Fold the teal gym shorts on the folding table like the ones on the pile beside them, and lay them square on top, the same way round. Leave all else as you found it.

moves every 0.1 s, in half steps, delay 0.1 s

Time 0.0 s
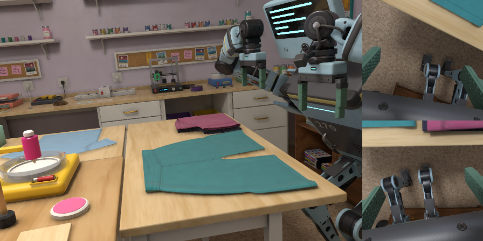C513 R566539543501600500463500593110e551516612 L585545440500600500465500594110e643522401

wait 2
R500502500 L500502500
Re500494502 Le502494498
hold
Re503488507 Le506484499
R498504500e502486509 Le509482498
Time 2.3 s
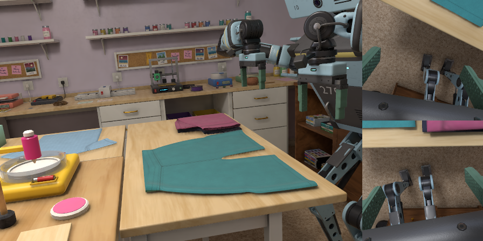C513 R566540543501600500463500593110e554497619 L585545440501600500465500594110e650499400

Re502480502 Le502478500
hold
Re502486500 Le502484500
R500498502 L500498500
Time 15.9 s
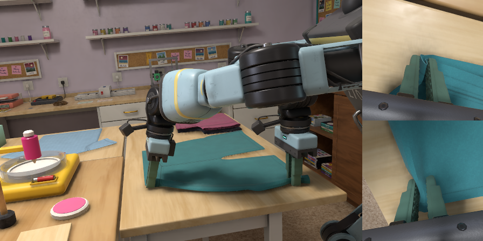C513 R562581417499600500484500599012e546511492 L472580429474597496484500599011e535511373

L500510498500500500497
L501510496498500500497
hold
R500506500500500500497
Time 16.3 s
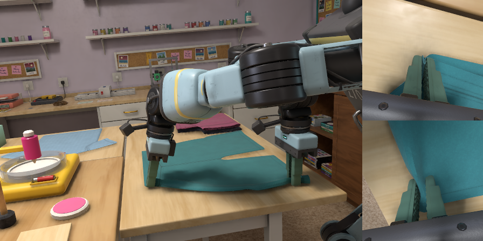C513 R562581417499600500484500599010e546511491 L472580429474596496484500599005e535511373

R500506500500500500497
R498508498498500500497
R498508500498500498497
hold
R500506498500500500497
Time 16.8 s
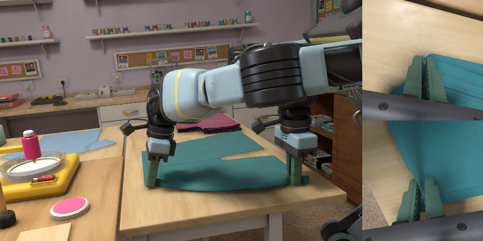C513 R561581417500600500484500599004e546511492 L472580429474596496484500599005e535511373

hold
hold
R500500500500500500504 L500508498
R500492502 L500506498
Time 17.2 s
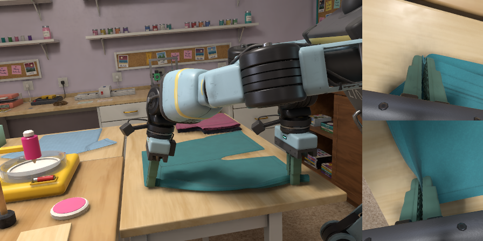C513 R561581417499600500484500599003e546511492 L472580429474596496484500599005e535511373

R499484504 L500502498
R499478506 L500498498
R499476506 L498494498500500498500
R501472506 L498492500
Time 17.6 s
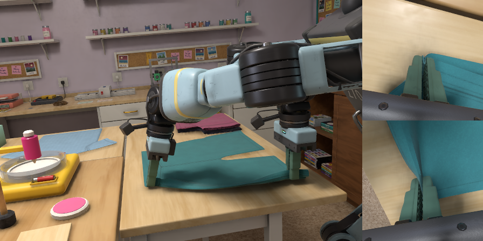C513 R561577418499600500484500599004e546509493 L472579429474597496484500599005e535511373

R500468510500500498500 L500490502
R498468512 L499488504
R497466514 L499486504
R499466514 L500486502
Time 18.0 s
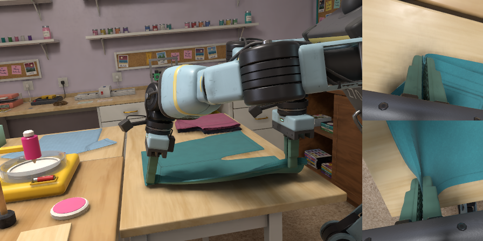C513 R561570420500600500484500599004e546506495 L472577429475597496484500599005e535510373

R499464516 L500486502
R496464520 L497486504
R496462522e501470525 L499486504
R497462524e502472523 L499488504
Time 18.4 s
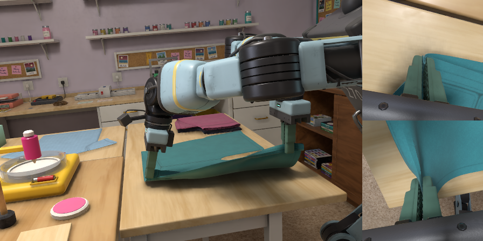C513 R560562424500600500484500599004e546502500 L472574430475597496484500599005e535508373

R497464526 L499488504
R496466528 L499488504
R494462529 L499482506
R496466530 L499488506
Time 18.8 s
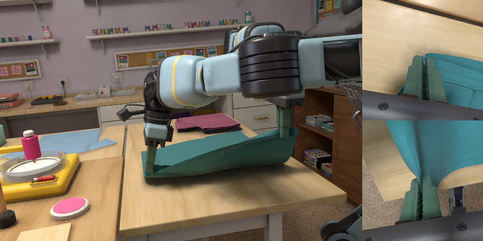C513 R559554430500600500484500599004e546496506 L472571431475597496484500599005e535507374

R494468531 L499488506
R494470529 L499488504
R496472530 L499488504
R496474530 L499490504
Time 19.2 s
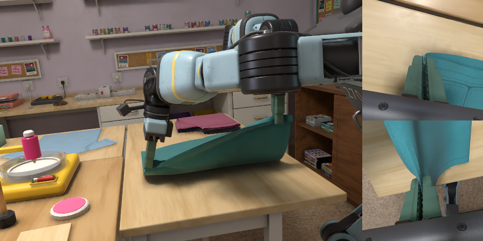C513 R558547437500600500484500599004e547493513 L472568432475597496484500599005e535506375

R496476530 L499492504
R495478527 L499492504
R495482524 L499492504
R498484522 L499494504
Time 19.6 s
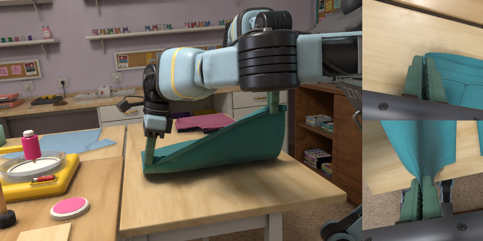C513 R556542443500600500484500599004e548491519 L472566433475597496484500599005e534505376

R498486518 L498494502
R497490514 L498496502
R498494508 L500498502
R499498504
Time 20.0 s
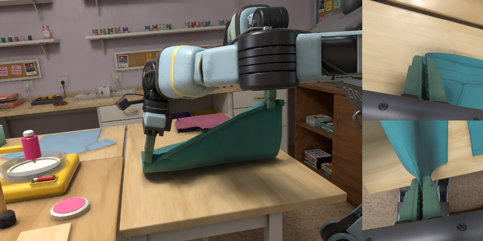C513 R556540447500600500484500599004e549490523 L471565433475597496484500599005e534505377

hold
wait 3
B500498500
B501494500
B503488500
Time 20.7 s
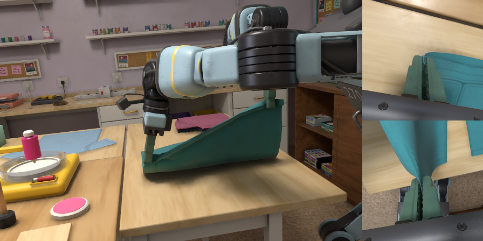C513 R556540447500600500484500599004e549490524 L471565433475597496484500599005e534505377

L500500502498500500500 B505482500
B506477500
B507473500
B508470500
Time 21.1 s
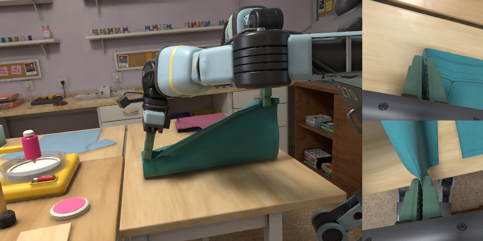C513 R555540454500600500484500599004e548490531 L470565441475597495484501599005e533505385

B508467500
B508466500
B509465499
B509465499
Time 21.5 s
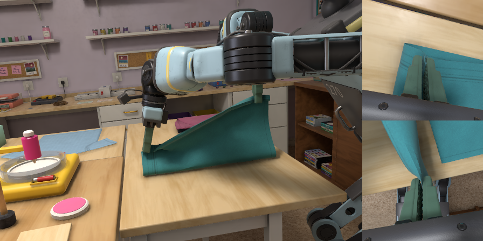C513 R552540467500600500484500599004e546490546 L468565453475597495484501599005e531505399

B508467500
B508469500
B507472500
B506476500
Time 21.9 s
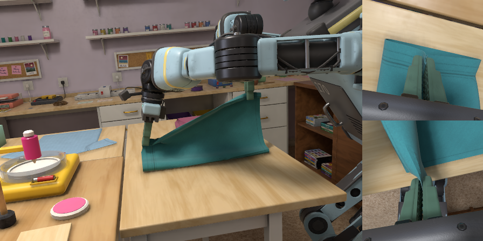C513 R550540484500600500484500599004e543490561 L466565471475597495484501599005e528504414

B505481500
B504486500
B502492500
hold
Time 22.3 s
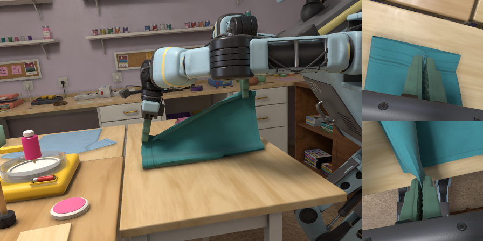C513 R548540493500600500484500599004e542490570 L464565480475597495484501599005e527504423

hold
hold
hold
hold
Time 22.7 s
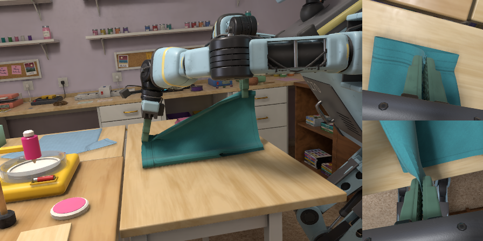C513 R548540493500600500484500599004e542490570 L464565480475597495484501599005e527505424

hold
hold
R499504504
R498506512498500500500 L500502502498500500500
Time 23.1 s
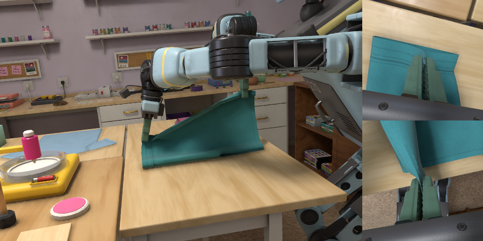C513 R548540494500600500484500599004e542490571 L464565480475597495484501599005e527505424

R499508516496500499500
R498510518494500499500 L499504504496498499500
R498514518494500499500 L499504504496498501500
R498516522494500499500 L499506504496500501500
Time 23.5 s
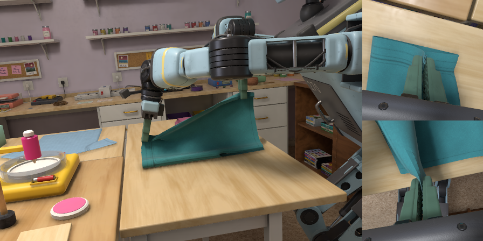C513 R548542497500600497484503599004e542492575 L464565481476597494483502599005e527505426

R497518524494500499500 L499506504496500499500
R497520526492500498500 L499506504494498499500
R496522528492500498500 L499506506494498501500
R496526530492500498500 L499508506494498501500
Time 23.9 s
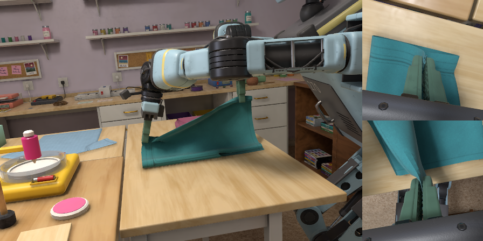C513 R547545501501600493484507599004e544496583 L464566481476597491483505598005e527505429

R496528530490500498500 L499510506494498499500
R496528528490500498500 L501510506494498499500
R496530528490500498500 L501510506492498498500
R496532528490500498500 L499510506492498500500
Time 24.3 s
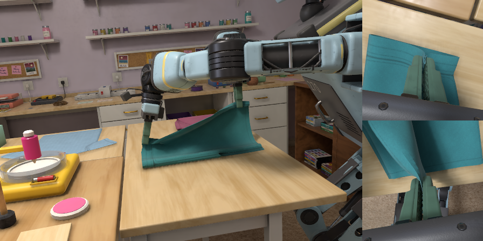C513 R546551508502599485485515598004e548503593 L463568483477596485481510598005e527506433

R496532528490500500500 L499510506492498500500
R496534528490500500500 L499510506494498499500
R499534526490500498500 L499512506492498498500
R497536524488500498500 L499514506492498500500
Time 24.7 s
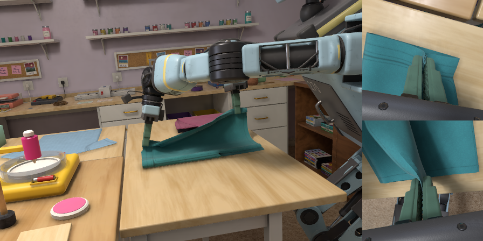C513 R545558514503597478485522596004e554510603 L463571484478595480480516597005e528508439

R498536522488500498500e532522533 L499512506492498500500
R498536522488500498500 L499512506492498498500
R498534520490500500500 L499512506492498498500
R498532518490500500500 L499512504492498498500
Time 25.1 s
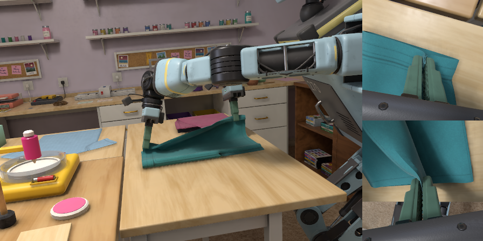C513 R545566519505595469485531594004e561515610 L463573486479594474479522595005e529510447

R499530516490500498500 L499510504494498499500
R499530514492500498500 L501510504494500501500
R500528512492500498500 L501510504494500501500
R500522510494500499500 L500508502494498499500
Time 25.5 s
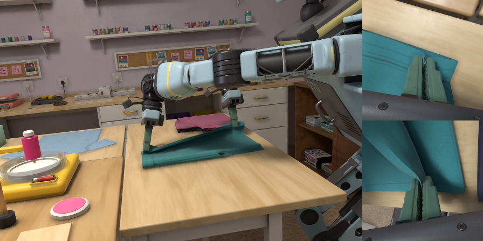C513 R544572522506593463486537592004e568520615 L463575487480593469478526594005e531513453

R498518510494500499500 L500508502496498499500
R499516506 L500506502
R501510504498500500500 L498504500498500500500
hold
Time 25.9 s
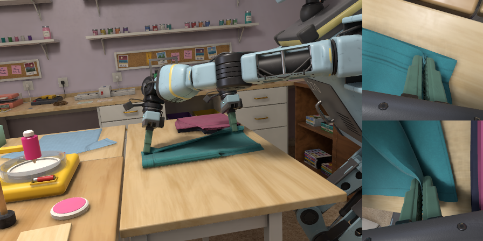C513 R544577524507591459486542590004e571523617 L463577487480592466477529593005e533515458

R500500500
hold
hold
R500500502502500500540 L498500502502500502540
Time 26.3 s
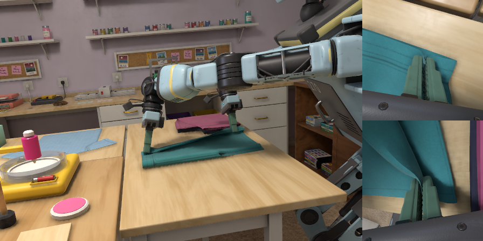C513 R544578524506591459486542590004e571523618 L463577487481592465477530593005e534515460

R499498504502500500540 L497500504504500501540
R499496504504500499540 L499498504504502501539
R499494504506500499528 L501496506504502501500
R499494504508500502500 L499496506506502501500
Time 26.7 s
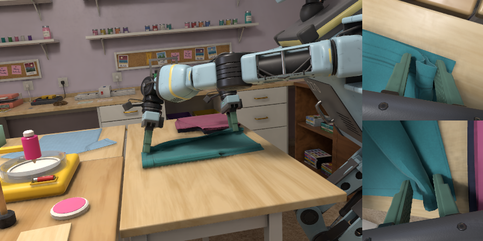C513 R544577525507592460486540590037e571522618 L463577488480592467477528593040e533515458

R499496506508500502500 L499498506506500501500
R499496504506498501500 L499498504506500501500
R500496502504498501500 L499498504
R500498500502500500500
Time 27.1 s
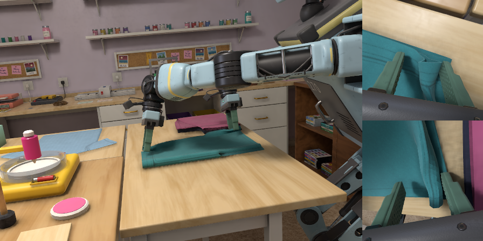C513 R543576526506593465485536592050e569521617 L462577489479593471478525594050e532514455

hold
hold
R499498504502500500500 L499500504502502500500
R500496510504500501500 L498498510504502501500
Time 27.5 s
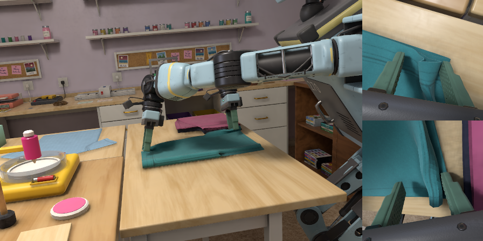C513 R543576526506594466485534593050e569521616 L462576489479594472478523595050e532514455

R499494514506500499500 L495494513506502499500
R499490516508500500500 L497492516508502500500
R497486516510500502500 L499490516508502502500
R497484516510500502500 L499488516510504502500
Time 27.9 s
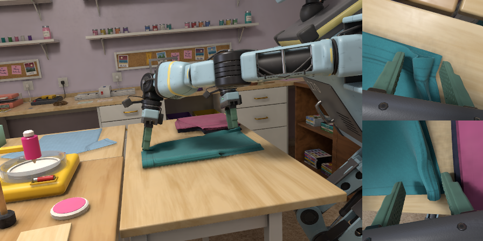C513 R543574529505596471485529594050e569519617 L462575492478595477479518596050e532513455

R497482514510500502500 L499484514510504502500
R496478511512500502500e490474498 L502480511510502500500
R494474511512500502500 L506474509510502500500
R494472509512500500500 L507472507510504502500e488474469
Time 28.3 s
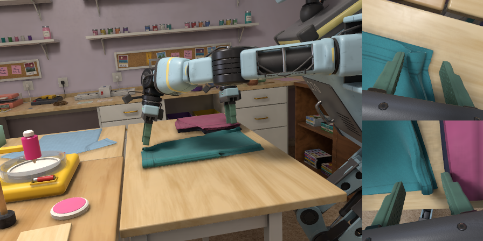C513 R542571532503597478484522596050e568515616 L462572495477596484481512597050e530511451

R495470507510500500500 L507468507510504502500
R495470505510500500500 L507466507510502502500
R495470505510500502500 L507466505508502500500
R493472503508500502500 L507468504508502500500
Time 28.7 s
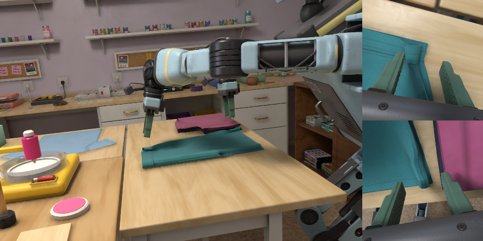C513 R541564534503599487484513598050e565511614 L463564497475596492483504599050e529506444

R496478501506500501500 L505474505
R496482499506500501500 L504480503504500501500
R498490500 L504490503
hold
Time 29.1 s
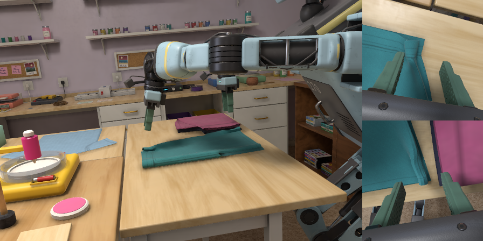C513 R540559534501600491484509598050e563507612 L465559498475597496484500599050e528503441

hold
R504504493500500500494 L498506489500500500494
R505510483502500500500 L498512479
R509516475504500501494 L498516471500500500494
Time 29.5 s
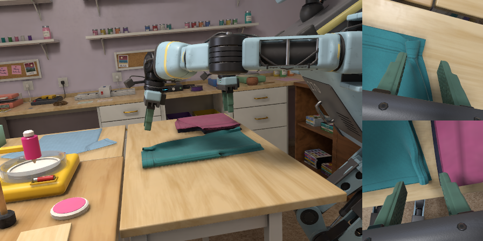C513 R540559533501600492484508598044e562507612 L464559496474597496484500599044e528503440

R510518471504500501500 L498520467
R512522472504500499494 L497522463500500500494
R512526472504502501500 L495526462
R511528474506502501494 L494528466500500500494
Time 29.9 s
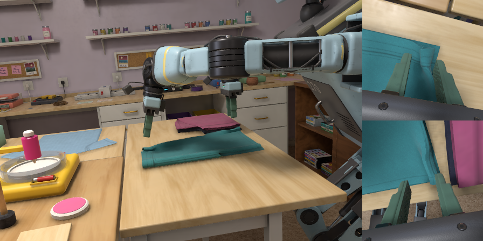C513 R543564527501600495484505599034e557509607 L464564489474597496484500599032e527505432

R511528476506500501500 L496530471e498508479
R507530485506500501494 L496530479500500500494
R505530493504500501500 L496528489
R502530498502500500494 L495528495500500500494
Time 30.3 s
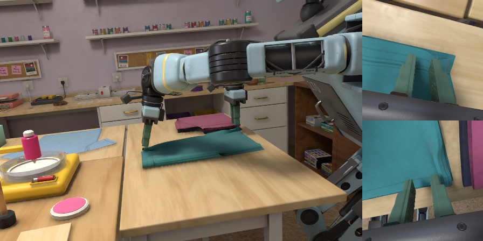C513 R545570523500600499485501599022e553512600 L463570483474597496484500599020e527507427

R502528500 L495526497
R502526500500500500494e500508500 L496526499500500500495
R502524502 L496522501
R502518502500500500497 L497518504
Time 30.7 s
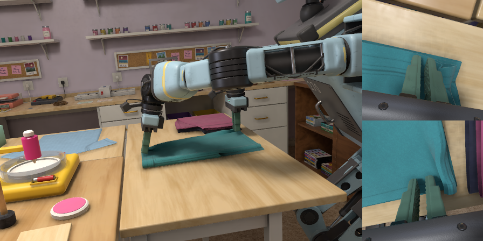C513 R546576523500600500485500599010e553515600 L462576483475597496484500599007e527511428

R502514502 L499512504
L500506502500500500497
R500502500 L500502500
L500500500500500500506
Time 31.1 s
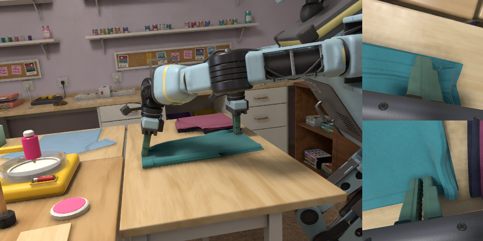C513 R546579523500600500485500599005e553516600 L462578483474597496484500599000e527513429

hold
R500500500500500500505 L500500500
R500500500500500500505
R500500500500500500497
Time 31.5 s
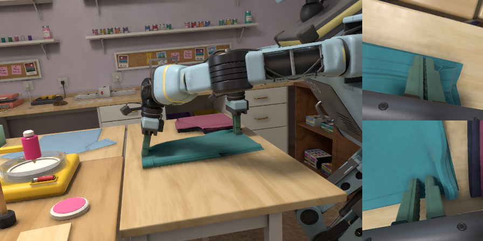C513 R546579523500600500485500599009e553516600 L462578483474597496484500599002e527513429

hold
hold
R499500504 L499500504
R499500506 L499502506
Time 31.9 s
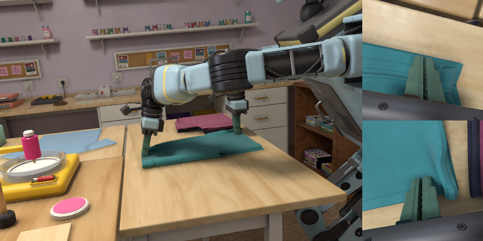C513 R546579523500600500485500599002e553516600 L462578483474597496484500599002e527513429

R498500510 L500502510
R498500512 L499500514
R498500512 L497500516
R497500514 L496502518
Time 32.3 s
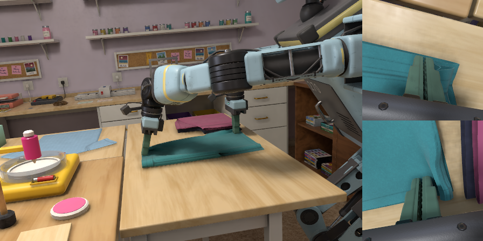C513 R545579525500600500485500599002e554516602 L462578486474597496484500599002e527513431

R499500516 L498502518
R498500518 L498502520
R497500516500498500500 L498502520
R497500516 L498502520
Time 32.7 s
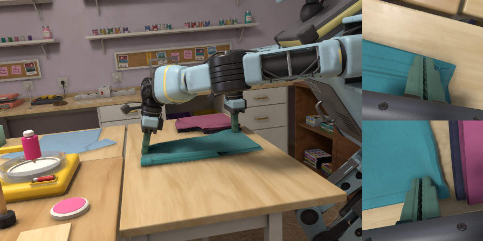C513 R545579528500600500485500599002e556516605 L461578489474597496484500599002e527514436

R497500516 L496500520
R499500516 L496500518
R499500514 L499502516
R498500512 L499502514
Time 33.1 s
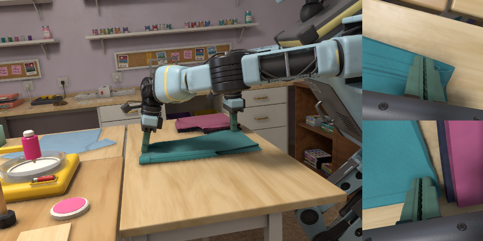C513 R544579532500600500484500599002e559516607 L460578494475597496484500599002e528514441

R498500510 L498500512
R498502508 L496500507
L499502506
hold
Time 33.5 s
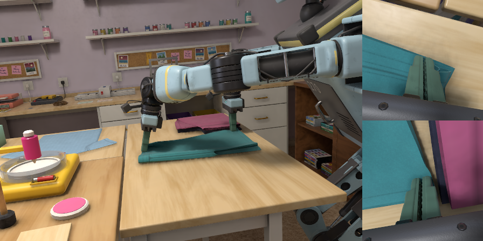C513 R544579534500600500484500599002e560516609 L460579496474597496484500599002e529515445

hold
hold
R500492500502500500540 L500492500500500500540
R500482500502500500540 L500484500500500500540
R500476500500500502540 L500478500500500500540
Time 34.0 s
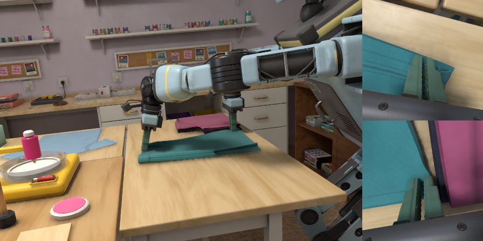C513 R544578534500600500484500599006e560515609 L460578496474597496484500599005e529515445

R500476500500500500540 L500478498500500500540e499478494
R500474500500500500540 L502474498500500500540e497478493
R498472500500500500530 L502472498500500500532
R500474500500498500500 L504474499500502498500
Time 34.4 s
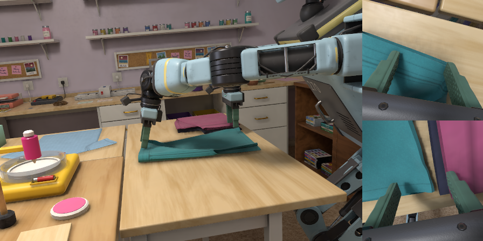C513 R544572534499600500484500599071e560513609 L460572496474597496484500599070e528511444

R498476500500494500500e500480502 L505474497498506498500
R498476500500488500500 L509476496498514498500
R496476499500482500500 L512478492497522495500
R492476498500478500500 L517478485495526495500
